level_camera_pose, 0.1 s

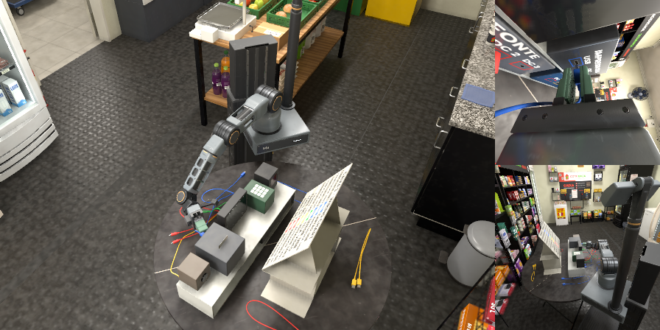R -168 1391 979, 47 2 -88, -3 -100 -4, 12. Base. Camera 1535, 1 72 70, 100 -1 0
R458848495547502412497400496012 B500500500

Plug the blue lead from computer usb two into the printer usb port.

R459848494547502412498400497000
